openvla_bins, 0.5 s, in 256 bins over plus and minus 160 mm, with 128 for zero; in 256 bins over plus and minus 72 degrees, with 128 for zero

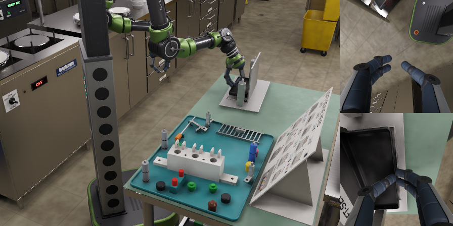R 310 -143 1847, 1 87 50, -92 -18 34, 0, tips 0 -9 144, 12 6 146, -12 6 146. L -46 -240 2080, 18 81 56, -93 33 -18, 20, tips 0 19 145, 12 -18 147, -12 -18 147. Base. Camera 1772, 0 -86 -51

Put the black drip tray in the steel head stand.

129 136 133 128 128 128 0 128 128 128 128 128 128 128 128 128 128 128 128 128 128 128 42 128 128 128 128 128 128 128 128 128 128 128 128
